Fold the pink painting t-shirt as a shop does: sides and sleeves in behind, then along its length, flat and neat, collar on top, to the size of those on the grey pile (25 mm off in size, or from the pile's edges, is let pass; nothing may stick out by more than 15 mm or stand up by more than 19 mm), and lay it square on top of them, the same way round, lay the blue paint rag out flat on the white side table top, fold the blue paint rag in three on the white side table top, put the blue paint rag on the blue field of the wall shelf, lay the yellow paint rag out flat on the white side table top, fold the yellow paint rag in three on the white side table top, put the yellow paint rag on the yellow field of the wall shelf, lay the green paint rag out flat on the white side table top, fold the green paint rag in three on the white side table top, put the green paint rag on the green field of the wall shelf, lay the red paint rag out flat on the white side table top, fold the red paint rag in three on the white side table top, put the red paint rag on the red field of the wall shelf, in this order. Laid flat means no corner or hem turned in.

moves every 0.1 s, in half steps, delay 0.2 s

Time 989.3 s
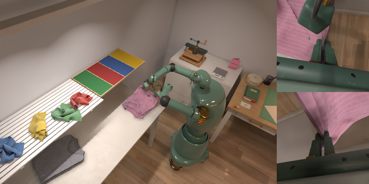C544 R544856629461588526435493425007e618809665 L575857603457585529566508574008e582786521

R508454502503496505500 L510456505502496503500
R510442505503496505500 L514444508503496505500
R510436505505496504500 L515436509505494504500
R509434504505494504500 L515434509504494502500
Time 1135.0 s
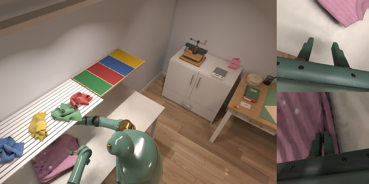C544 R358863459465586462440510579007e445832497 L432843408481598509544500590044e438795331

hold
R501496502
R501492502
R501492502
hold
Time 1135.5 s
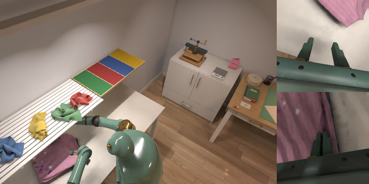C544 R357862459465586462439510579003e445831497 L432843408481598509544500590044e438795331

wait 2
R501498502500498500500
R502496503502498499515
R499496506502498499509
R495494508500500500509
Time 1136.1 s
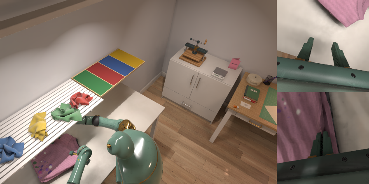C544 R358862460466586462439510579003e445831497 L432843408481598509544500590044e438795331

R494494509
R493494511500500500508
R493494511
R495490508498500501500
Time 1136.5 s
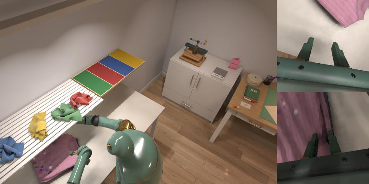C544 R357861461466586462439510578024e444830497 L432843408481598509544500590044e438795331

R498480504493500507500
R502472503487500513500
R512466504482500516500
R519464504480500517505
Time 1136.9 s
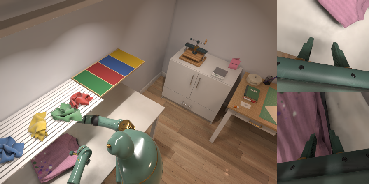C544 R355858463463584459438511578032e445830499 L432843408481598509544500590044e438795331

R515476502487500510500
R507490500495500503497
hold
hold
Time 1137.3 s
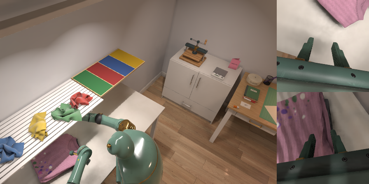C544 R358852464456575451437513577037e450832504 L432843409481598509544500590044e438795331

hold
hold
hold
R517498501501500502500
R535498504499500503500
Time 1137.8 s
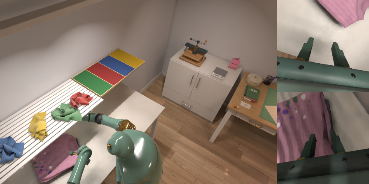C544 R358852464456575450437514577034e450833504 L432843408481598509544500590044e438795331

R556494510496500505500
R571492512495500503504e561518549
R582492510495500503500
R583494505
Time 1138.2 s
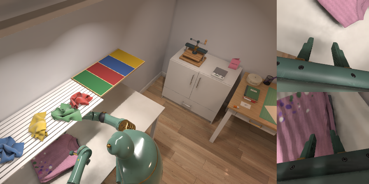C544 R367852465454573450437513577035e456835510 L432843408481598509544500590044e438795331

R584496502497498502500
R583496500
R582496499498500501500
R582496499498500501505e570476541
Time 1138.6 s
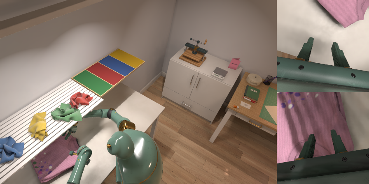C544 R385851466452571448437513576038e472836521 L432843408481598509544500590044e438795331

R582496499497498499500
R579496498496498500507
R580496495e572470528
R580496495498498501500
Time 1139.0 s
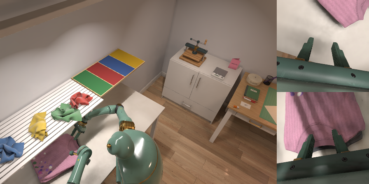C544 R402850466451570447437514576047e487830530 L432843408481598509544500590044e438795331

R563496499498500501500
R544498503498500501500
R524500504
R508500502500500500505
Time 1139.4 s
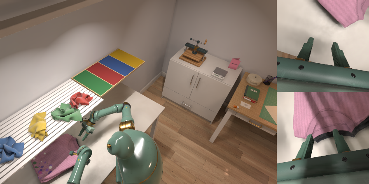C544 R418849465450568446436514576047e504829534 L432843408481598509544500590044e438795331

hold
R500500500500500500497
hold
hold
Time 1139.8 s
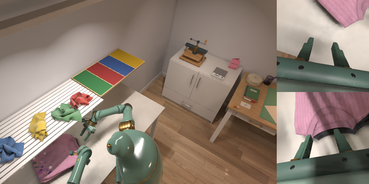C544 R419849466450568446436514576049e505830533 L432843408481598509544500590044e438795331

R500498500
B500501493
B501504479
B502507465
B502509453
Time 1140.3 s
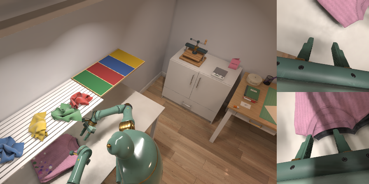C544 R419849466450568446437514576049e506830533 L432843409481598509545500590044e437795332

B502510441
B502511433
B502512430
B503513427
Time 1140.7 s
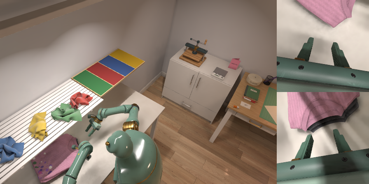C544 R429849479443568454448514584049e524830533 L433843420483598512557500582044e428795343

B503513430
B502512435
B502510443
B502508454
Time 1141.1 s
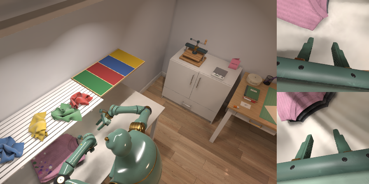C544 R447849494434568467467514593049e551830527 L438843436486598515573500569044e417795362

B501506468
B500504482
hold
hold
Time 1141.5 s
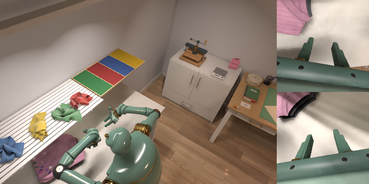C544 R461849503430568477482514597049e569830519 L444843447488598517582500557044e412795377

hold
hold
hold
hold
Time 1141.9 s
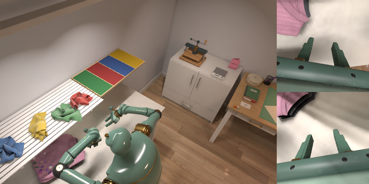C544 R461849503430568477482514597049e569830519 L444843447488598517582500557044e412795377

R500500500 L500500500
R500502500e502494496 L500502500e503500498
Re503490493 Le507498496
Re504488491 Le508496495
Re504488491 Le508496495
Re504486488 Le509494492
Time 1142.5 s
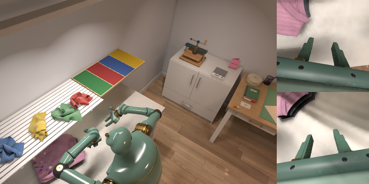C544 R461849503430568477482514597049e569829519 L444843447488598517582500557044e412794376

Re503484486 Le512494493
Re505484485 Le514492492
Re504486483 Le514492492
Re503486482 Le515490490
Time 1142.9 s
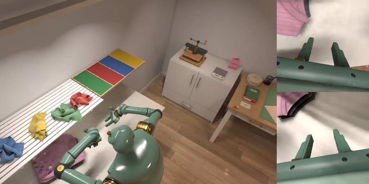C544 R461849503430568477482514597049e570825516 L444843447488598517582500557044e415793374

Re502486480 Le515490490
Re502484480 Le515488490
Re502484480 Le515488490
Re501484483 Le514488492
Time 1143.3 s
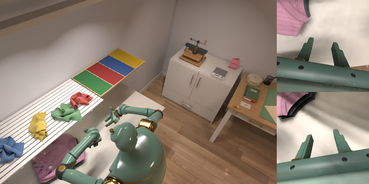C544 R461849503430568477482514597049e571821511 L444843447488598517582500557044e419790373

R502498499e501484483 Le515488493
Re500486486 L502498499e513490494
Re499488487 Le511490495
R500498500e498490489 L502498499e508492495
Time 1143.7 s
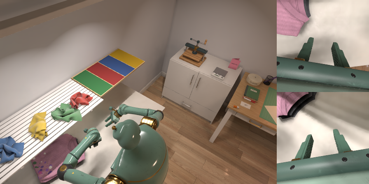C544 R461849503430568477482514597049e571818508 L444843447488598517582500557044e422787371

hold
Re500496496 Le503496498
hold
L500496500
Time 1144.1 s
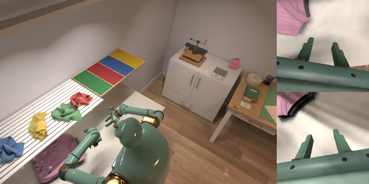C544 R461849503430568477482514597049e571817506 L444843447488598517582500557044e423786371

hold
hold
hold
R511496498501504494500 L493496488501494502500
R520494497503510489500 L483492477503488505504
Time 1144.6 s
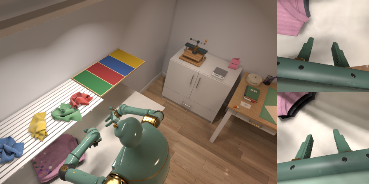C544 R461849503430568477482514597049e571817506 L444843447488598517582500557044e423786371

R528492496504514483500 L473490460506482506500
R537490496505518478500 L464490449507476507500
R542488495507522474500 L461488444508474509500
R545490496507522474500 L461486444506474510500
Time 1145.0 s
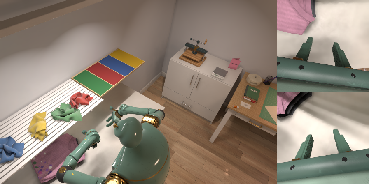C544 R466848503435575484491513599049e574812509 L439842441483597519576501565048e420784362

R546490498507522474500 L459486445506472510500
R547490499506522472500 L458486444508472509500
R547490496505522474500e491464524 L459484441508472509500
R543490494506520475500 L461484444506474510504
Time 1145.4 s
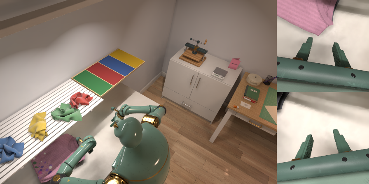C544 R474846502447585497508508599049e574805512 L432839430473594520563502578048e418782353

R535492495506516480500 L469488458504480507500
R525494499503512486500 L479494471503486505497
R513496499502506492500 L489496486
hold
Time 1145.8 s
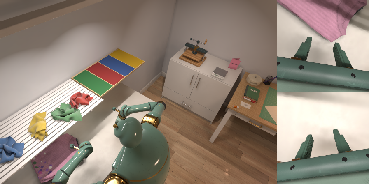C544 R483844501463593508524501597049e572798517 L423836419464591519547500588052e416779342

L500498500
hold
hold
hold
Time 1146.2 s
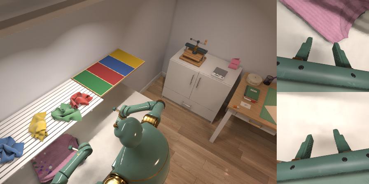C544 R485844501467594510526499596049e571797518 L422836417462591519544500590049e416779340

R500496500 L502496499
R501490502e501476506 L502490499e503494501
R501480502e501454509 L500480500e506482499
R502470499e500448507 L500470500e508470497
R502462499e499446506 L502462499e508460497
